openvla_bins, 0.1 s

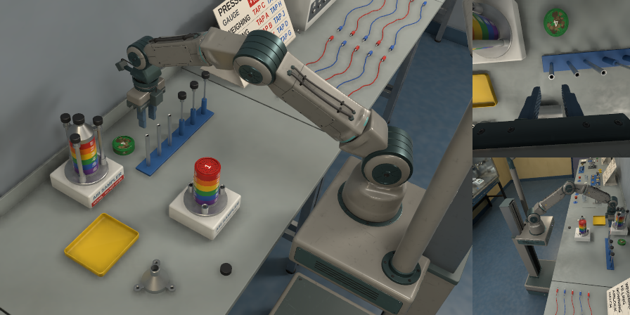R -250 -108 1554, -8 70 71, 51 -58 63, 33. Base. Camera 1249, 8 -70 -71

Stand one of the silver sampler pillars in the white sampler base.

127 133 133 128 128 128 77 128 128 128
